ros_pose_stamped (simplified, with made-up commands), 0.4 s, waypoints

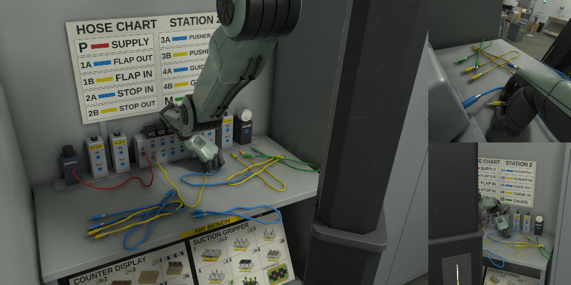R 347 -524 1, 2 -40 -92, -95 27 -14, 9, tips 22 37 129, 23 77 130, 8 52 90, -13 48 79. Base. Camera -57 642 733, 28 -84 -46, -95 -32 0
pose: {position: {x: 0.3468, y: -0.5236, z: 0.0007}, orientation: {x: 0.580, y: -0.789, z: 0.170, w: 0.111}}
gripper: {position: 0.0087}
thumb: {thumb_x: 0.0220, thumb_y: 0.0368, thumb_z: 0.1288}
index: {index_x: 0.0234, index_y: 0.0772, index_z: 0.1304}
middle: {middle_x: 0.0082, middle_y: 0.0521, middle_z: 0.0896}
ring: {ring_x: -0.0133, ring_y: 0.0485, ring_z: 0.0794}
base: {forward: 0.0000, left: 0.0000, turn_left: 0.000}

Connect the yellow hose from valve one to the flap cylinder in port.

pose: {position: {x: 0.3457, y: -0.5225, z: -0.0010}, orientation: {x: 0.578, y: -0.790, z: 0.171, w: 0.110}}
gripper: {position: 0.0030}
thumb: {thumb_x: 0.0220, thumb_y: 0.0399, thumb_z: 0.1288}
index: {index_x: 0.0235, index_y: 0.0712, index_z: 0.1304}
middle: {middle_x: 0.0082, middle_y: 0.0521, middle_z: 0.0897}
ring: {ring_x: -0.0134, ring_y: 0.0485, ring_z: 0.0795}
base: {forward: 0.0002, left: 0.0000, turn_left: 0.001}
